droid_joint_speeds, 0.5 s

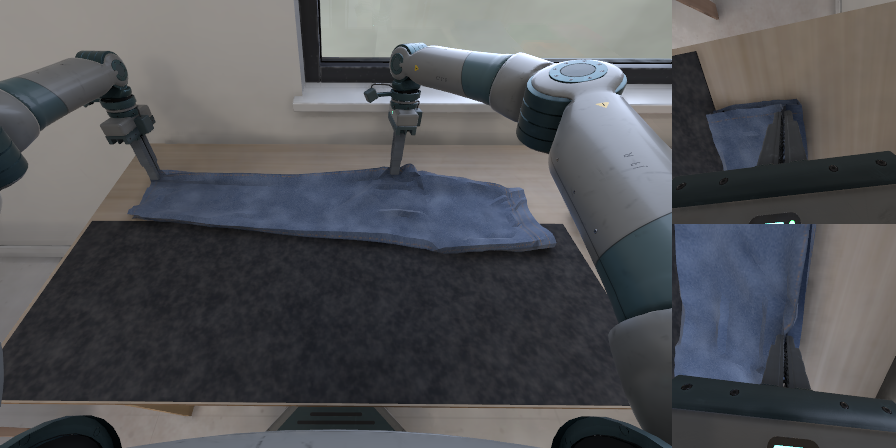R joints 91 14 -106 49 -71 91 -57, 732 -160 44, -24 0 -97, 97 0 -24, 3. L joints 88 39 -99 43 97 -92 -87, 718 502 36, -17 0 -99, 99 0 -17, 3. Torso joints 640. Base. Head 0 52. Camera 133 2 558, 62 0 -79, 0 -100 0

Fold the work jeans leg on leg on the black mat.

[-0.01, -0.02, 0.00, -0.05, 0.00, 0.01, -0.03, 1.00, 0.00, 0.00, 0.00, 0.00, 0.00, 0.00, 0.00, 0.96, 0.000, 0.000, 0.000, 0.000, 0.00, 0.00]
